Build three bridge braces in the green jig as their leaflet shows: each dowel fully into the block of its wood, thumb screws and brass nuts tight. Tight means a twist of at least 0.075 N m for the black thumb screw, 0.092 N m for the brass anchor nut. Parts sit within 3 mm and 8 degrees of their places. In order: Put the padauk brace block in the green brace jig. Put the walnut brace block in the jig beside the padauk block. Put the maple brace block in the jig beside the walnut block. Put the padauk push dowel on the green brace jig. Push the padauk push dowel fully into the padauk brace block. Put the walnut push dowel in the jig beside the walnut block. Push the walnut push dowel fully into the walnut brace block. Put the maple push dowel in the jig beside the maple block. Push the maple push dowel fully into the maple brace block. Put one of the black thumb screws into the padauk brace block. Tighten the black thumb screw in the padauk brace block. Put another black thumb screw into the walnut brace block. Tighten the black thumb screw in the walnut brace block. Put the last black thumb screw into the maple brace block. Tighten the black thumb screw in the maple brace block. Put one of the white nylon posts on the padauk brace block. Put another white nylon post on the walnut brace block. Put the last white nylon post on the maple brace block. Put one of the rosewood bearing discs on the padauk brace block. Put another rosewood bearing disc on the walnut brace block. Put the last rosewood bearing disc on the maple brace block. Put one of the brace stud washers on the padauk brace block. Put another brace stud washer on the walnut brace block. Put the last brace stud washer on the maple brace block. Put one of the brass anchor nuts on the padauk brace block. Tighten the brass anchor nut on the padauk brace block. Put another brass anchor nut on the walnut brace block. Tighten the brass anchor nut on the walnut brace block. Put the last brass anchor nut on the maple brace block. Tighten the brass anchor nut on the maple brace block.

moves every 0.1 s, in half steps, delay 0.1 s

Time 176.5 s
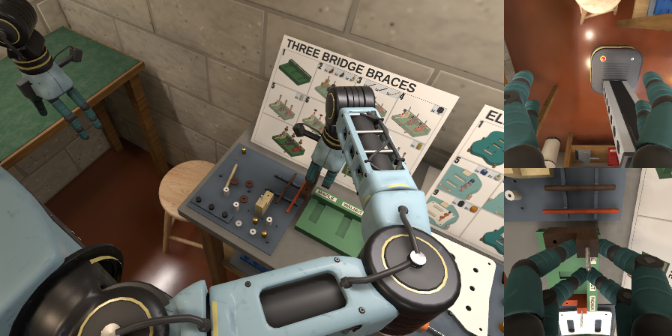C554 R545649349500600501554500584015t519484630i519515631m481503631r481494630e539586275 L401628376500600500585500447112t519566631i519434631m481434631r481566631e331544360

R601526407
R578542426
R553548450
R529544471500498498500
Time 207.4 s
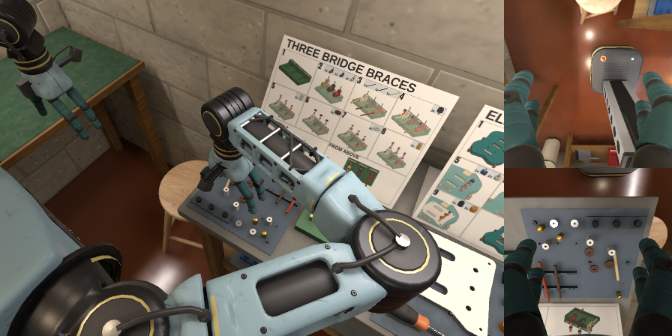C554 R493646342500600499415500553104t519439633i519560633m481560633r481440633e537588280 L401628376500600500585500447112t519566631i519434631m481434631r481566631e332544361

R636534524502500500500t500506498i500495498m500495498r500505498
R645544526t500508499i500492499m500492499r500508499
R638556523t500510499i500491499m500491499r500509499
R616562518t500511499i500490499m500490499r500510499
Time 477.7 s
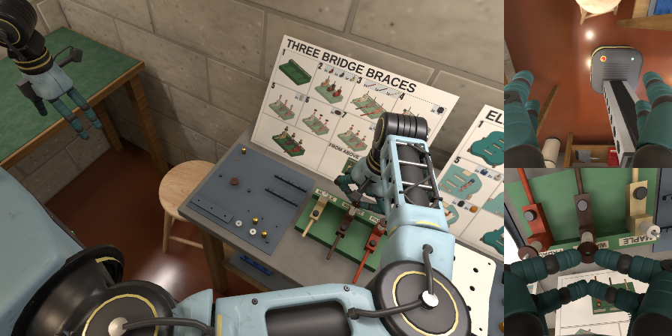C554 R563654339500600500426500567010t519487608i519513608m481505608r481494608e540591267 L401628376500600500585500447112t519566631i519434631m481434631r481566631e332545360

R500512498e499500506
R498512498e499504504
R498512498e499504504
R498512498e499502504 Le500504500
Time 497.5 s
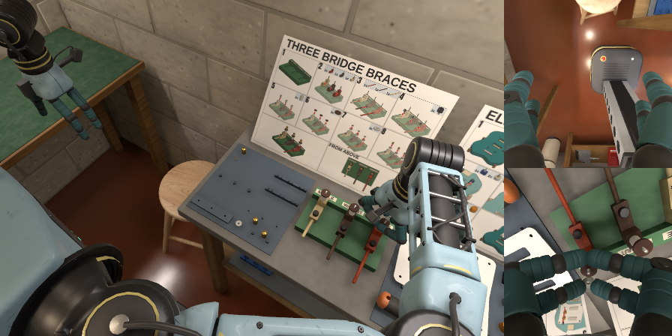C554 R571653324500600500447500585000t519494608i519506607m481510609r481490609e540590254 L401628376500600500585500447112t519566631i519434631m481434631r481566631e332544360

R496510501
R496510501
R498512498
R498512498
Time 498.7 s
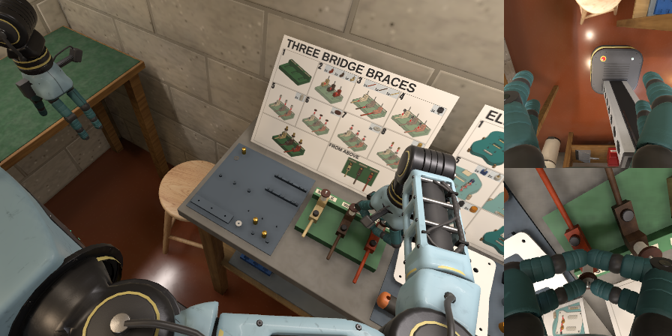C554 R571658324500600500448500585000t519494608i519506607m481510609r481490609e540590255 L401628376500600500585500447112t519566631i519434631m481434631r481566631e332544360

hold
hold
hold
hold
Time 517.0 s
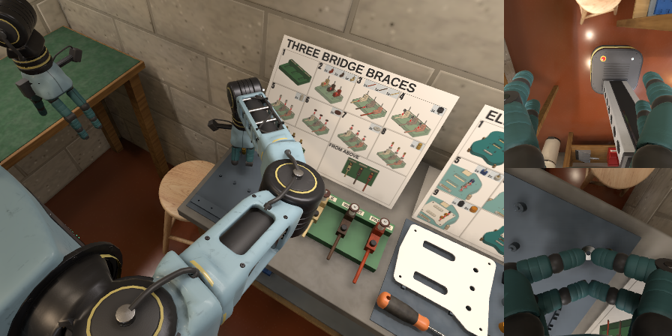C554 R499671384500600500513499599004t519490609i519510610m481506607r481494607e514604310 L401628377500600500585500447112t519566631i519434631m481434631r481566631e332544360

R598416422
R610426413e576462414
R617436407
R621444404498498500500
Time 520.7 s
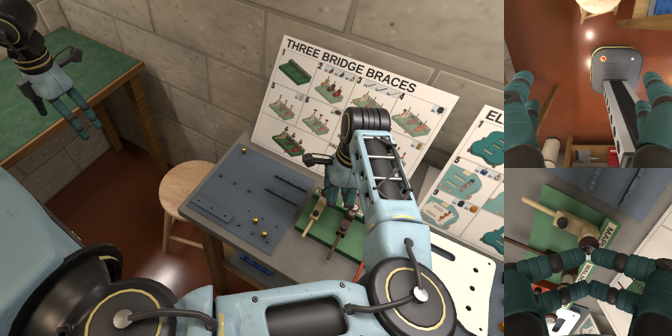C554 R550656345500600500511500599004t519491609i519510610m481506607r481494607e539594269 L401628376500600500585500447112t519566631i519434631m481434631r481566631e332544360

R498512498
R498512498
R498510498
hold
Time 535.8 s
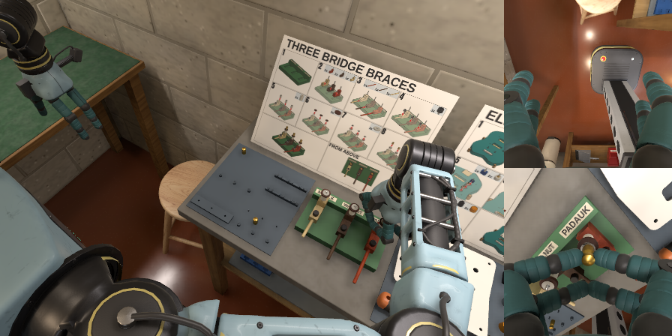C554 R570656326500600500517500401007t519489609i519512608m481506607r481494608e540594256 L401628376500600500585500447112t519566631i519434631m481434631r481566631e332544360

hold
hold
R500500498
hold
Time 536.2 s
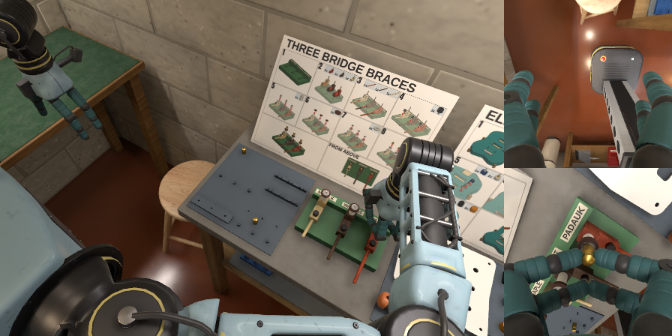C554 R570656327500600500501500400007t519489609i519512608m481506607r481494608e540594257 L401628376500600500585500447112t519566631i519434631m481434631r481566631e332544360

hold
Rt500501499i500497498m500499499r500501499
Rt500500501i500500499m500499500r500499500
Rt500498500i500502500m500502500r500498500
Rt500496500i500504500m500504500r500496500
Rt500494499i500506500m500509500r500492500
Rt500494500i500506500m500508501r500492501
Rt500498500i500502500m500507501
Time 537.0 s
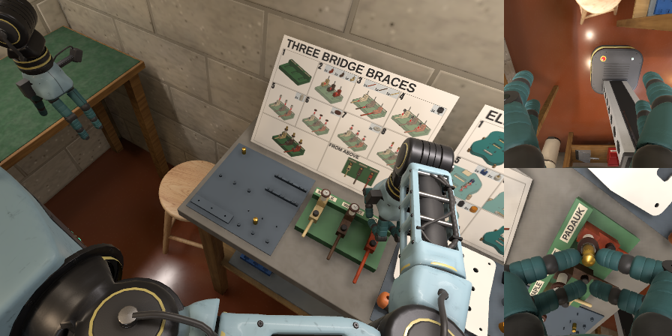C554 R570656327500600500501500400014t519485609i519516609m481510608r481490608e540594257 L401628376500600500585500447112t519566631i519434631m481434631r481566631e332544360

hold
R498498498500494500500
R499496496500482500500r500499500
R500494492500454500500e502488498
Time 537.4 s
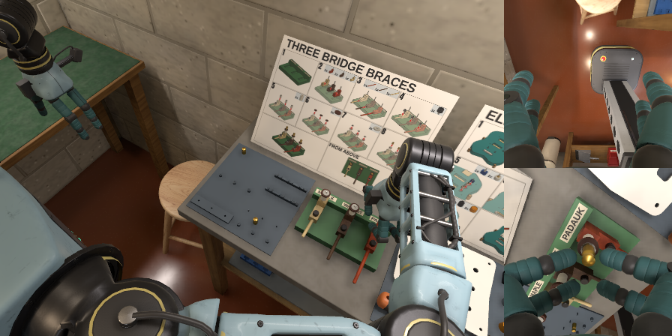C554 R570656327500600500502500400019t519483609i519518609m481517609r481484609e540594257 L401628376500600500585500447112t519566631i519434631m481434631r481566631e332544360

R503494485500414500500
R506492480500380500500
R508494480500360500500
R512492481500354500500
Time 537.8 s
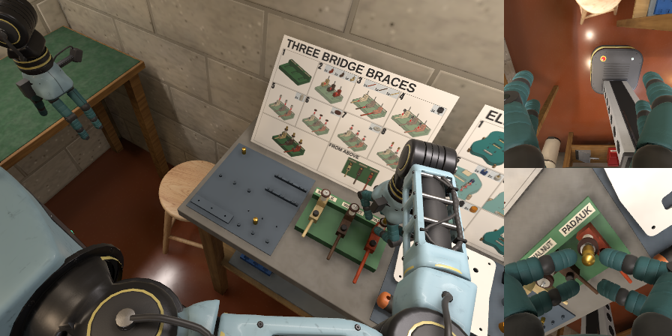C554 R571656325500600500540500409019t519483609i519518609m481517609r481483609e540592255 L401628376500600500585500447112t519566631i519434631m481434631r481566631e332544360

R517494484500352500500
R520492489500350500500
R521494493500350500500
R520494498500350500500e500496510
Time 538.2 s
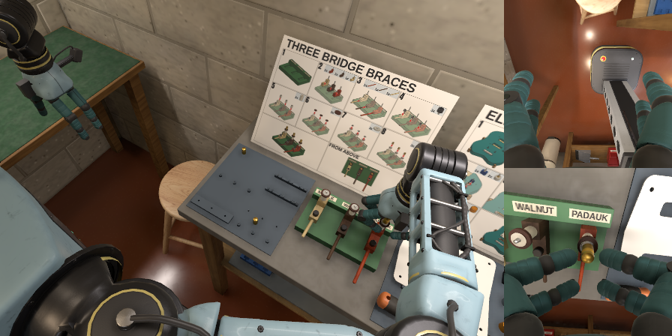C554 R574655322500600500595500468019t519483609i519518609m481517609r481483609e540592254 L401628376500600500585500447112t519566631i519434631m481434631r481566631e332544360

R521494504500350500500e502492518
R520492508500350500500
R519492512500352500500
R514492515500352500500i500499500
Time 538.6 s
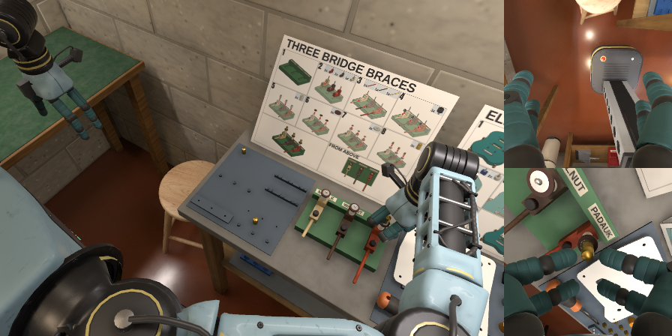C554 R577654323500600500586500551019t519483609i519518609m481517609r481483609e540592256 L401628376500600500585500447112t519566631i519434631m481434631r481566631e332544360

R508494519500350500500
R505496522500350500500t500501500m500498500r500502500
R501496522502350500500t500502499i500497498m500496498r500504498
R494498522502350500500t500501500i500499500m500499500r500501500e498500521
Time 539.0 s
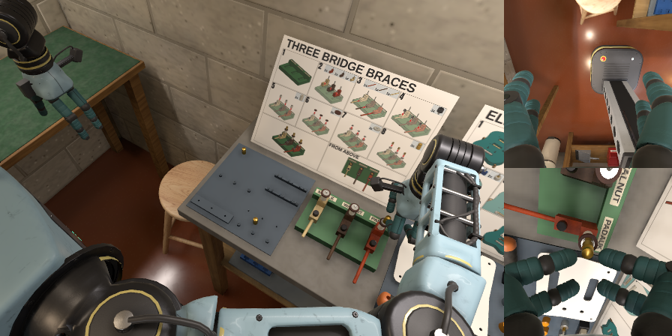C554 R579653326500600500519500598018t519483609i519517608m481517609r481484609e540592260 L401628376500600500585500447112t519566631i519434631m481434631r481566631e332544360

R490498521502350500500t500502499i500496498m500497498r500503498e501496522
R486498519500350498500t500500501i500500501m500500501r500500501e500494518
R481498516500352498500t500502499i500498499m500497499r500503499
R478498513500352498500t500500501i500500501m500500501r500500501
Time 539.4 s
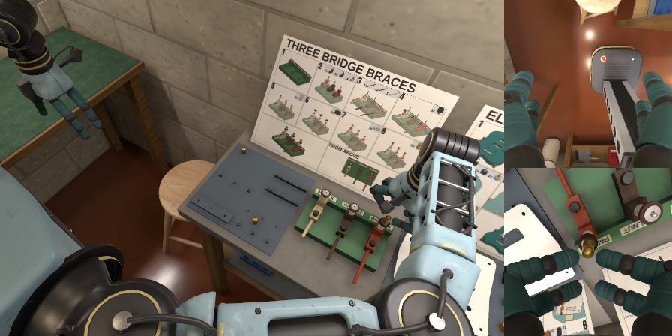C554 R579653329499600500439499579013t519485608i519514607m481514608r481486608e540592263 L401628376500600500585500447112t519566631i519434631m481434631r481566631e332544360

R477498507500352500500t500502499i500497499m500498499r500502499
R476498501500350500500t500500501i500500501m500500501r500500501
R475498497500350500500t500502499i500498499m500497499r500503499
R476500493500356500500t500500501i500500501m500500501r500500501e502494489
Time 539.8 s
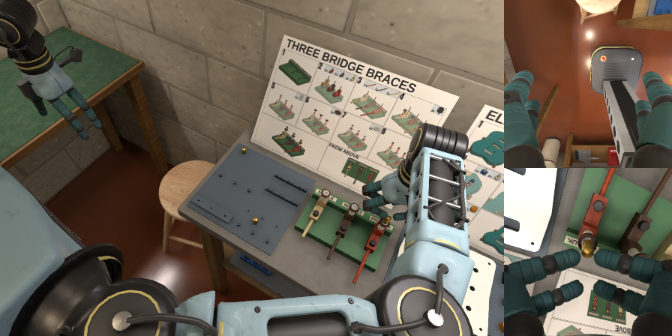C554 R575653331500600500400500507011t519486608i519513607m481513608r481488608e540592263 L401628376500600500585500447112t519566631i519434631m481434631r481566631e332544360

R477500491500368500500t500502499i500497499m500498499r500502499
R483498489500392500500t500500501i500500501m500500501r500500501
R488498490500420500500t500502499i500498499m500497499r500503499
R492498493500450502500t500500501i500501502m500501501r500499501
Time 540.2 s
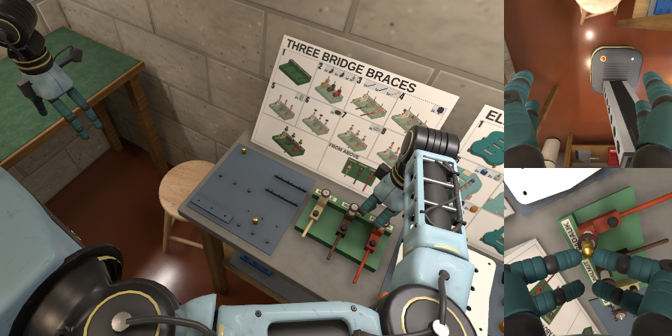C554 R572653330500600500423500436008t519487608i519512607m481512608r481489608e540591261 L401628376500600500585500447112t519566631i519434631m481434631r481566631e332544360

R495498495500474502500r500498501
hold
R498498498
hold
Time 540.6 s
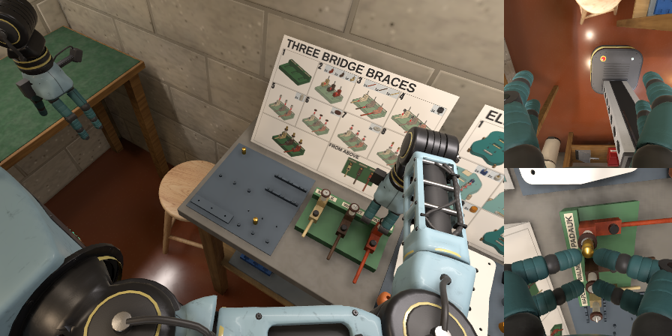C554 R571653329499600500439500421009t519487609i519512609m481512609r481488609e540591260 L401628376500600500585500447112t519566631i519434631m481434631r481566631e332544360

hold
Rt500505500i500495500m500495500r500505500
hold
Rt500505500i500495500r500505500
Rt500501500i500499500m500495500r500505500
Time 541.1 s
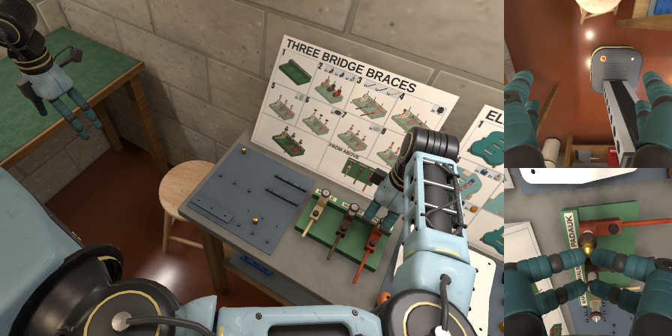C554 R571653329499600500439499421002t519491609i519509609m481509609r481491609e540591260 L401628376500600500585500447112t519566631i519434631m481434631r481566631e332544360

R498500498t500501499i500498499m500499500r500501500
Rt500503498i500496497m500498498r500502498
R498500498500502500500m500498497r500502497
R500502500500512500500t500504498i500495497m500497498r500503498
R500502502500528500500m500497498r500503498
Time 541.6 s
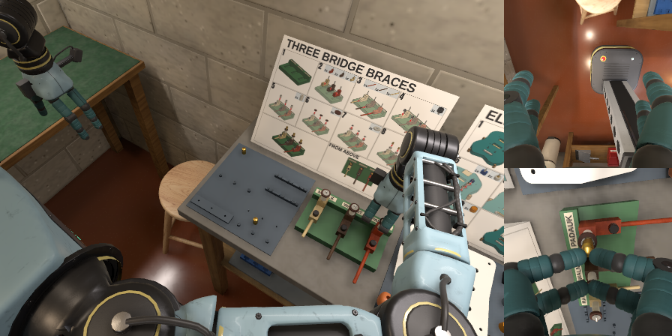C554 R571653329499600500439499421002t519491609i519509609m481506608r481493608e540591260 L401628376500600500585500447112t519566631i519434631m481434631r481566631e332544360

R505502505500566500500t500504497i500494496
R512502508500604500500t500505497i500493496m500496498r500504498
R518502508500632500500
R522502506500644500500i500492495m500495497r500505497e498502517
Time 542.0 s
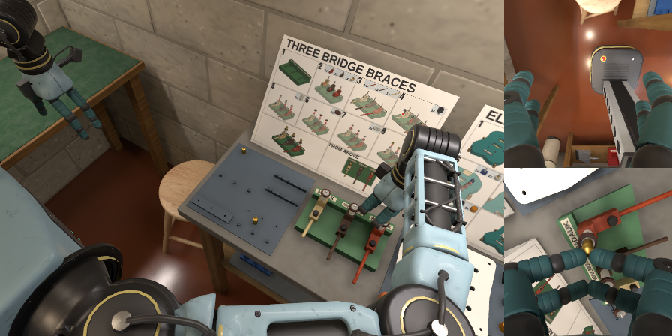C554 R572653331499600500413499451001t519491609i519509609m481506608r481494608e540592261 L401628376500600500585500447112t519566631i519434631m481434631r481566631e332544360

R521502502500648500500e499498516
R522502497500650498500
R521502491500650498500
R519502486500650500500
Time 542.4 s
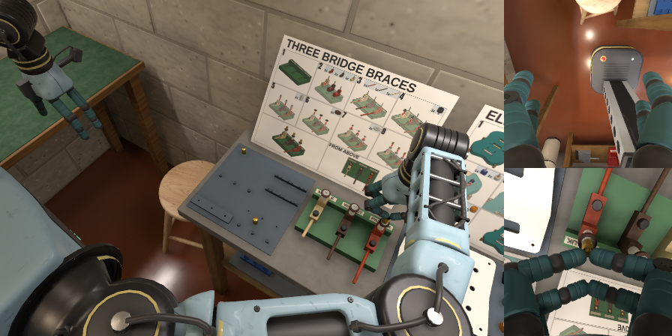C554 R576653331500600500405500531001t519491609i519509609m481506608r481494608e540592264 L401628376500600500585500447112t519566631i519434631m481434631r481566631e332544361

R517502482500650500500
R512502479500650500500
R507502476500650498500e500496482
R503502475500650498500
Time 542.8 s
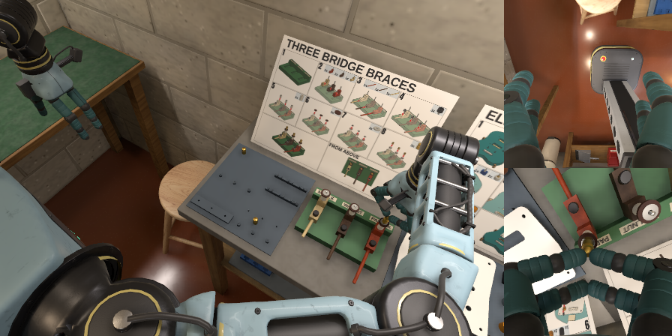C554 R579653328500600500460500592001t519491609i519509609m481506608r481494608e540592263 L401628376500600500585500447112t519566631i519434631m481434631r481566631e332544360

R498502474500650500500
R495502475502650500500
R489502476500650500500
R485502479500650500500
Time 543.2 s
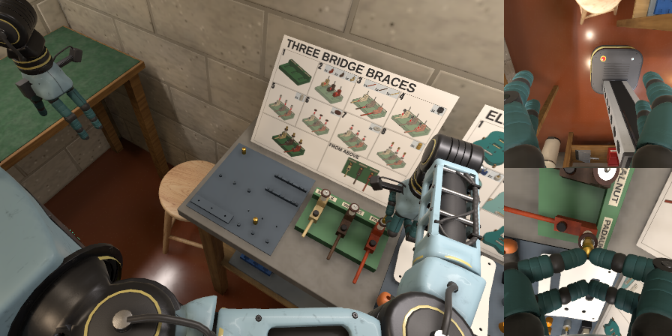C554 R579653325500600500542500591001t519491609i519509609m481506608r481494608e540592259 L401628376500600500585500447112t519566631i519434631m481434631r481566631e332544361

R480502484500650500500e499498478
R479502488500650500500e501494484
R476502493500650500500
R474502495500650500500
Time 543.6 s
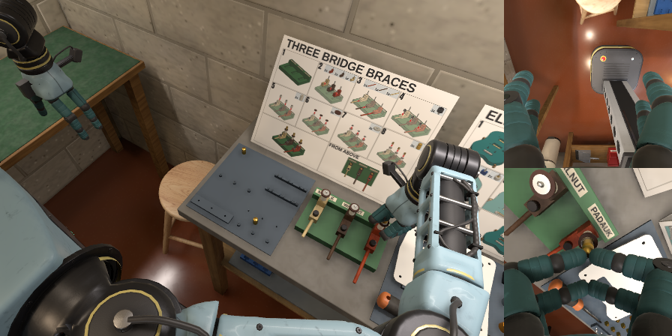C554 R576653322500600500596500529001t519491609i519509609m481506608r481494608e540592255 L401628376500600500585500447112t519566631i519434631m481434631r481566631e332544361

R476502501500650500500
R477502505500648500500
R479502509498638500500
R482502512498624500500
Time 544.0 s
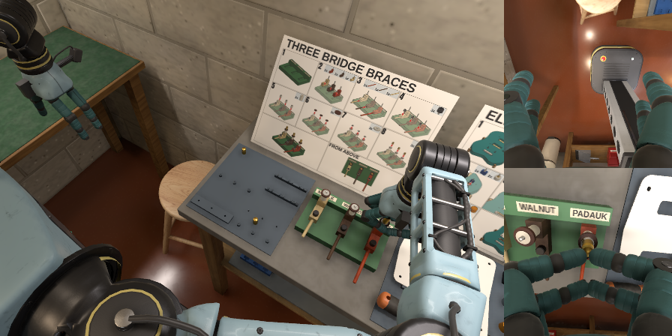C554 R573653323501600500586500448001t519491609i519509609m481506608r481494608e540592253 L401628376500600500585500447112t519566631i519434631m481434631r481566631e332544361

R486502511500596500500
R490502508500566500500
R495502503500538500500
hold
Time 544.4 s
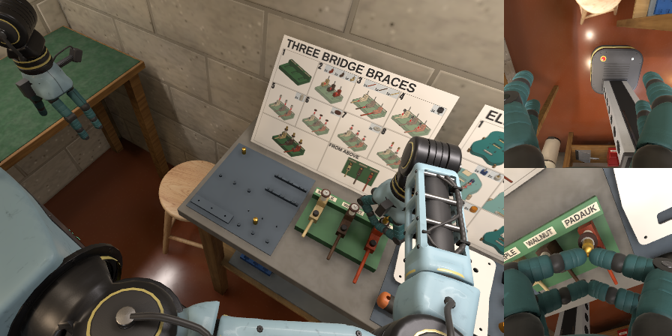C554 R571653324501600500549499413001t519491609i519509609m481506608r481494608e540593254 L401628376500600500585500447112t519566631i519434631m481434631r481566631e332544361

hold
hold
hold
R500500498
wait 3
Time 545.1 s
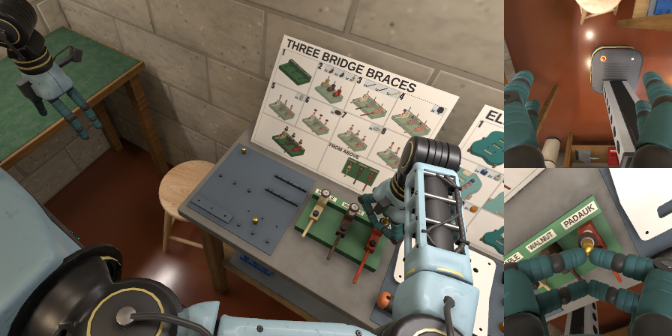C554 R571653324500600499544499410001t519491609i519509610m481506608r481494608e540593254 L401628376500600500585500447112t519566631i519434631m481434631r481566631e332544361

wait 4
Rt500505496i500493495
Rt500503498i500496497m500498498r500502498
R498498498t500499500i500501500m500501500r500499500
Rt500497500i500503500m500503500r500497500
Rt500495500i500505500m500504500r500496500
Rt500497500i500503500m500504500r500496500
Rm500504501
Rr500497501
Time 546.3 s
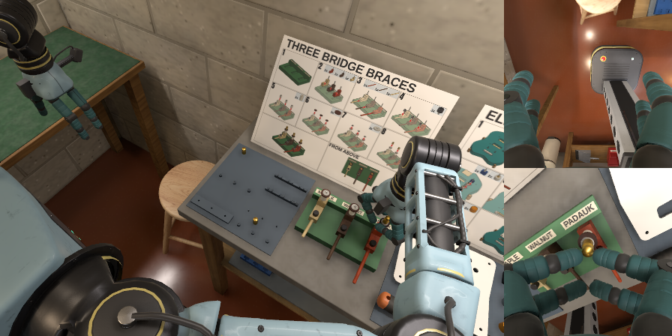C554 R571653324500600499544499410009t519487609i519512609m481510608r481490608e540593254 L401628376500600500585500447112t519566631i519434631m481434631r481566631e332544360

hold
R500500498500494500500
R500502498500482500500
R503502493500450500500
R508500488500410500500
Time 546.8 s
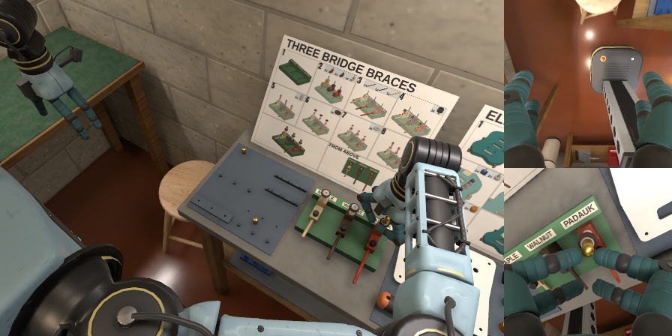C554 R571653324500600499547499412009t519487609i519513609m481512609r481488609e540593254 L401628376500600500585500447112t519566631i519434631m481434631r481566631e332544360

R514500487500378500500
R517498486500360500500
R518498490500354500500
R522498495500352500500
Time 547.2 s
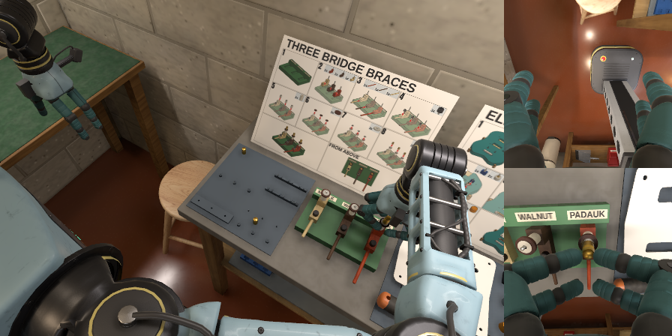C554 R573653322500600499588499453009t519487609i519513609m481512609r481487609e540593254 L401628376500600500585500447112t519566631i519434631m481434631r481566631e332544360

R520498500500352500500e501498512
R522498506500350500500e503496522
R519498510500350500500e500496520
R517498513500350500500e502498526
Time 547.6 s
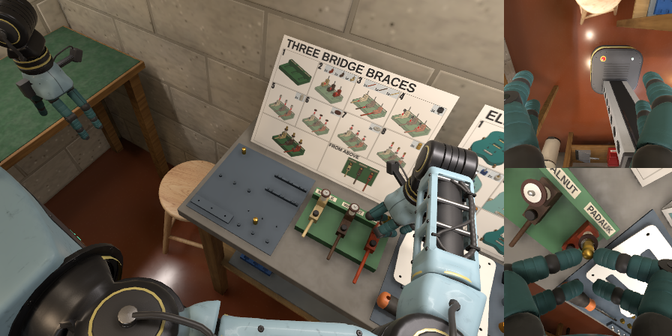C554 R576653322500600500594500535009t519487609i519513609m481512609r481487609e540593255 L401628376500600500585500447112t519566631i519434631m481434631r481566631e332544361

R512498518500352500500
R508498519500352500500
R505498522500352500500
R501498522500350500500
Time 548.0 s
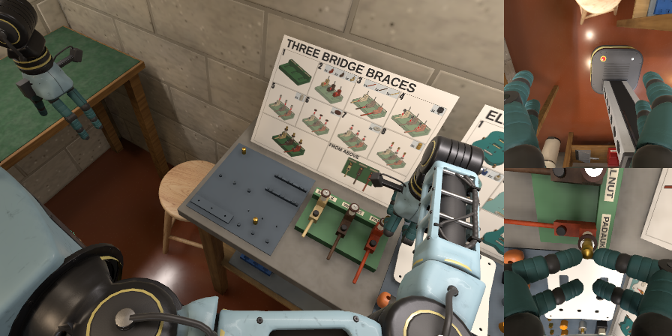C554 R579653325500600500536500593009t519487609i519513609m481512609r481487609e540593259 L401628376500600500585500447112t519566631i519434631m481434631r481566631e332544360

R494498522502350500500
R488498521502352500500e500498518
R483498518502352500500e501496516
R481498514500352498500e500494510
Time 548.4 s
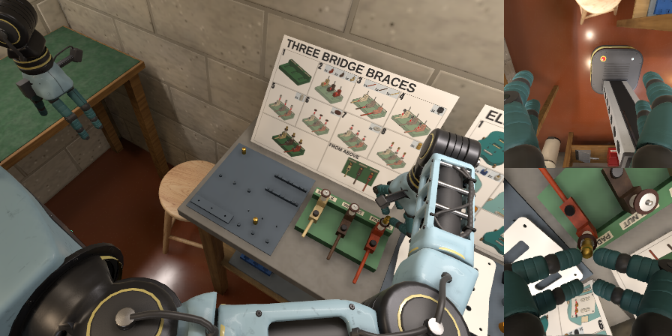C554 R579653329499600500454499589009t519487609i519513609m481512609r481487609e540593263 L401628376500600500585500447112t519566631i519434631m481434631r481566631e332544360

R478498511500352498500
R477498507500350500500
R476500501500350500500
R475500497500352500500
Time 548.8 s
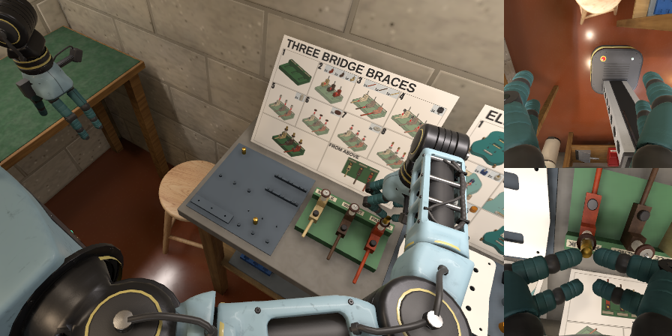C554 R576653331500600500403500525009t519487609i519513609m481512609r481487609e540593263 L401628376500600500585500447112t519566631i519434631m481434631r481566631e332544360

R476498493500360500500
R479498490500370500500
R483498489500394500500e502492489
R490498490500422500500
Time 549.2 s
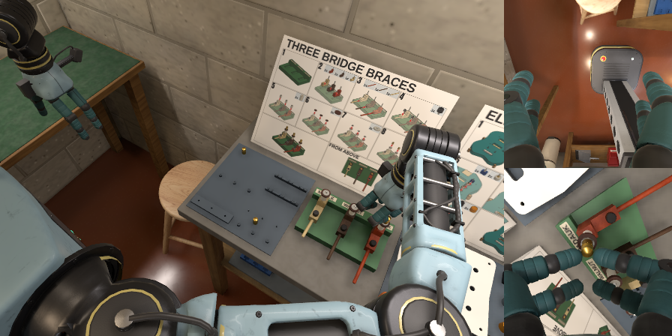C554 R572653331500600500415500447009t519487609i519513609m481512609r481487609e540593261 L401628376500600500585500447112t519566631i519434631m481434631r481566631e332544360

R492498493500452500500
hold
hold
hold
